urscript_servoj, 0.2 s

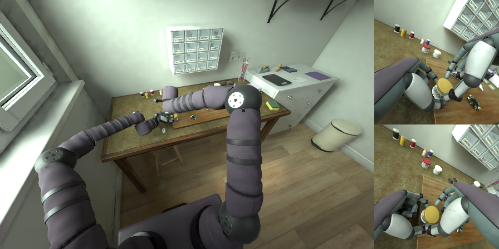R joints -1 34 18 101 -80 48 92, 700 -141 64, -1 1 -100, 91 -41 -1, 32, tips 15 8 140, 15 76 140, 7 35 80, -9 32 70, -22 32 62. L joints 22 66 55 86 55 -9 -52, 706 -135 31, 8 -91 -42, -100 -9 0, 23, tips 11 -12 140, 17 -61 141, 7 -38 65, -10 -37 57, -23 -36 51. Torso joints 331. Camera 50 -25 628, 67 -22 -71, -31 -95 0
servoj([-0.0178, 0.5973, 0.3113, 1.7683, -1.3978, 0.8437, 1.5989]) # right
rq_move(183) # right
set_thumb([0.015, 0.008, 0.140]) # right
set_index([0.015, 0.076, 0.140]) # right
set_middle([0.007, 0.035, 0.080]) # right
set_ring([-0.009, 0.032, 0.070]) # right
set_little([-0.022, 0.032, 0.062]) # right
servoj([0.3892, 1.1472, 0.9519, 1.4947, 0.9686, -0.1490, -0.8991]) # left
rq_move(205) # left
set_thumb([0.011, -0.012, 0.140]) # left
set_index([0.017, -0.061, 0.141]) # left
set_middle([0.007, -0.038, 0.065]) # left
set_ring([-0.010, -0.037, 0.057]) # left
set_little([-0.023, -0.036, 0.051]) # left
set_torso([0.331])

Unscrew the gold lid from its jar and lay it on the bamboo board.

servoj([-0.1340, 0.7081, 0.2756, 1.6210, -1.2980, 1.1870, 1.9489]) # right
rq_move(182) # right
set_index([0.015, 0.076, 0.141]) # right
set_ring([-0.009, 0.032, 0.069]) # right
servoj([0.3935, 1.1530, 0.9562, 1.4964, 0.9604, -0.1529, -0.9026]) # left
rq_move(237) # left
set_thumb([0.008, -0.033, 0.137]) # left
set_index([0.018, -0.040, 0.133]) # left
set_little([-0.023, -0.035, 0.052]) # left
